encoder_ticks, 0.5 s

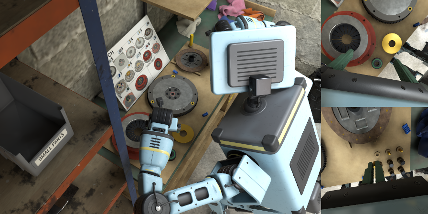R joints 136 72 -88 118 -81 100 -134, 437 -364 96, 0 0 -100, 0 -100 0, 7. L joints 152 59 -93 126 113 -79 5, 422 190 172, 15 -30 -94, -89 -45 0, 110. Torso joints 304. Base. Camera 89 724 1237, 31 -48 -82, -84 -55 0
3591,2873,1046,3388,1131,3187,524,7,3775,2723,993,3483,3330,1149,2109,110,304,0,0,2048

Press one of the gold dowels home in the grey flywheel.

3600,2715,1049,3442,1170,3159,735,0,3773,2724,992,3484,3328,1151,2109,110,306,0,0,2048
